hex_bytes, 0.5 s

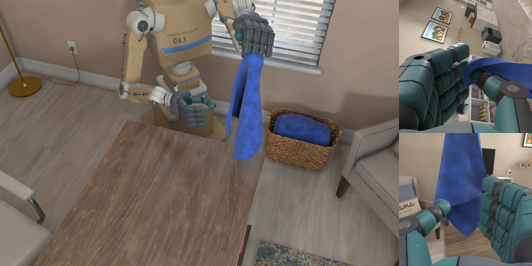R 27 1152 1203, 82 -17 -54, -55 -1 -83, 52, tips 0 -40 180, 43 37 183, 14 37 183, -14 37 183, -43 37 183. L 203 789 1129, 12 9 -99, -35 94 4, 0, tips 0 17 180, 43 -4 183, 14 -4 183, -14 -4 183, -43 -4 183. Camera 2145, 0 73 68, 100 0 0

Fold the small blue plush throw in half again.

800800800800800800AB0800800800800800800800800800800800800800800800800800800800800800FFF800800800800800800800800800800800800800800800
